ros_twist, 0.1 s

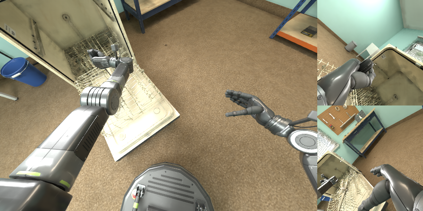R 561 -191 375, 10 97 -24, 98 -14 -15, 96, tips 15 -12 123, 21 106 124, 4 106 125, -13 107 122, -28 104 102. L 777 529 414, 67 74 6, 74 -67 -9, 0, tips 34 -68 103, 21 -41 67, 6 -38 66, -10 -37 59, -20 -30 64. Camera 329 18 800, 38 17 -91, 18 -98 -11

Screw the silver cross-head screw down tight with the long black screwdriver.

right_twist: {linear: {x: 0.000, y: 0.000, z: 0.000}, angular: {x: 0.00, y: 0.00, z: 0.00}}
right_gripper: {position: 0.096}
right_thumb: {thumb_x: 0.000, thumb_y: 0.000, thumb_z: 0.000}
right_index: {index_x: 0.000, index_y: 0.000, index_z: 0.000}
right_middle: {middle_x: 0.000, middle_y: 0.000, middle_z: 0.000}
right_ring: {ring_x: 0.000, ring_y: 0.000, ring_z: 0.000}
right_little: {little_x: 0.000, little_y: 0.000, little_z: 0.000}
left_twist: {linear: {x: 0.015, y: -0.001, z: -0.019}, angular: {x: -0.03, y: -0.02, z: -0.18}}
left_gripper: {position: 0.000}
left_thumb: {thumb_x: 0.000, thumb_y: 0.000, thumb_z: 0.000}
left_index: {index_x: 0.000, index_y: 0.000, index_z: 0.000}
left_middle: {middle_x: 0.000, middle_y: 0.000, middle_z: 0.000}
left_ring: {ring_x: 0.000, ring_y: 0.000, ring_z: 0.000}
left_little: {little_x: 0.000, little_y: 0.000, little_z: 0.000}
